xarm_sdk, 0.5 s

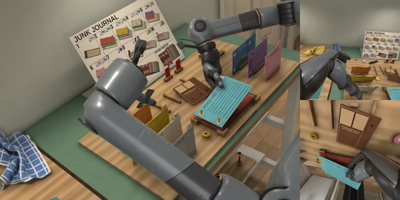R 434 -9 880, -76 64 -15, 6 -16 -99, 0, tips 17 40 123, 24 55 125, 6 54 124, -13 52 120. L 503 377 1087, -2 -61 -79, -98 -12 12, 96, tips 17 13 122, 29 -106 123, 6 -107 125, -18 -107 121. Base. Camera 58 865 1581, 49 -63 -61, -84 -52 -14
right.set_servo_cartesian([433.6, -9.3, 880.2, -98.6, 4.8, 49.3])
right.set_gripper_position(0)
right.move_thumb(17.3, 39.7, 123.4)
right.move_index(24.2, 55.3, 125.2)
right.move_middle(5.6, 53.8, 124.0)
right.move_ring(-13.0, 51.6, 120.4)
left.set_servo_cartesian([502.9, 376.8, 1087.3, 171.4, -36.6, -77.6])
left.set_gripper_position(850)
left.move_thumb(16.9, 12.6, 122.0)
left.move_index(29.1, -106.0, 123.5)
left.move_middle(5.6, -106.9, 124.6)
left.move_ring(-18.0, -107.0, 121.0)
base.move(0.0, 0.0, 0.0)

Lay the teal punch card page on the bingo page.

right.set_servo_cartesian([433.8, -9.3, 880.4, -98.5, 4.8, 49.3])
right.set_gripper_position(40)
right.move_thumb(17.2, 36.7, 123.5)
right.move_index(24.3, 58.3, 125.2)
right.move_middle(5.6, 57.4, 124.0)
right.move_ring(-13.1, 55.9, 120.4)
left.set_servo_cartesian([502.9, 376.6, 1087.4, 171.4, -36.6, -77.7])
